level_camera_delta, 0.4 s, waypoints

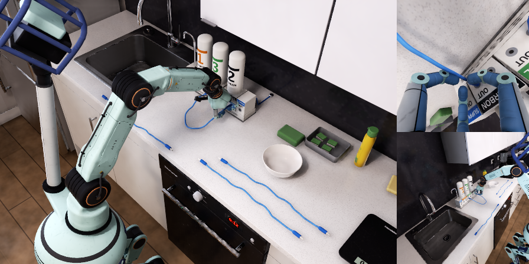R 116 1118 1253, 32 89 32, 54 -45 71, 17, tips 0 -16 131, 15 9 132, -14 8 132. Base. Camera 2080, 0 71 71, 100 0 0

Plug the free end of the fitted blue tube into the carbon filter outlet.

R490472481498490501509t500492502i501501500m498501500 B500500500
